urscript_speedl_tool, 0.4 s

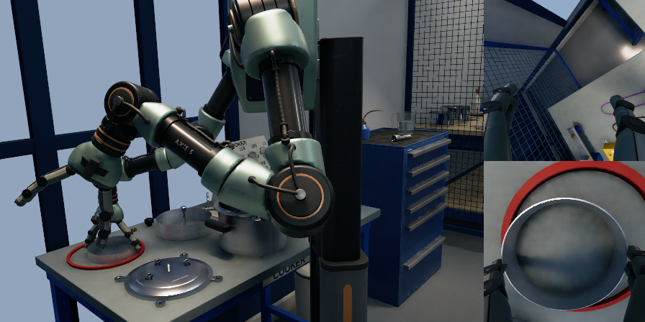R -434 532 1289, 0 100 0, -97 0 26, 126, tips 0 -87 138, 12 87 139, -12 88 138. L -318 237 710, -58 81 -2, 81 58 3, 126, tips 0 75 145, 12 -74 147, -12 -74 147. Base. Camera 556, -1 20 98, 100 4 0

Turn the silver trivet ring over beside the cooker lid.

speedl(in_tool([0.001, 0.001, -0.035, 0.00, 0.00, 0.00]), a=5) # right
rq_move(0) # right
set_thumb([0.000, 0.040, 0.012]) # right
set_index([0.000, -0.036, 0.013]) # right
set_middle([0.000, -0.032, 0.012]) # right
speedl(in_tool([0.000, 0.000, 0.000, 0.00, 0.00, 0.00]), a=5) # left
rq_move(0) # left
set_thumb([0.000, 0.000, 0.000]) # left
set_index([0.000, 0.000, 0.000]) # left
set_middle([0.000, 0.000, 0.000]) # left
set_base([0.000, 0.000, 0.000])
